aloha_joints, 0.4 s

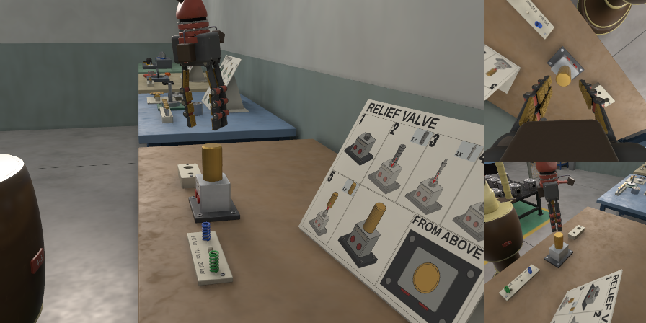R joints -15 1 28 101 1 43 138, 537 145 1066, 9 4 -99, -83 56 -6, 62. Torso joints 255. Camera 554 -854 1250, 6 96 -27, 100 -6 0
[-0.270, 0.025, 0.492, 1.766, 0.018, 0.752, 2.417, 0.47, 0.255]

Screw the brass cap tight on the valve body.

[-0.279, -0.217, 0.539, 1.985, -0.005, 0.525, 2.421, 0.47, 0.255]
